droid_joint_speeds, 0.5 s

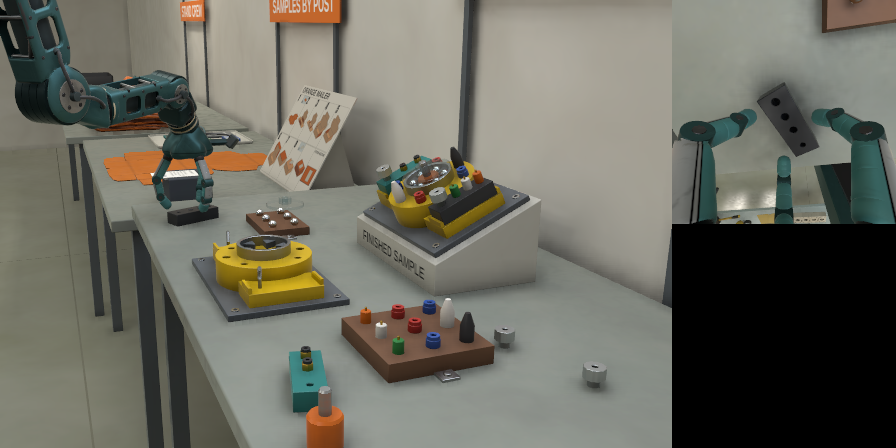R joints -48 7 88 10 -56 164, 340 313 40, -1 0 -100, -48 -88 0, 74, tips 0 -45 153, 39 23 153, -39 23 153. Torso joints 845. Base. Camera 303 -1194 400, 22 94 -27, 97 -22 0

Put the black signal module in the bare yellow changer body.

[0.00, 0.00, -0.09, 0.01, 0.09, -0.02, 0.70, 0.000, 0.026, 0.000, -0.025, -0.013, 0.001, 0.025, -0.013, 0.001, 0.000, 0.000, 0.000, 0.000]
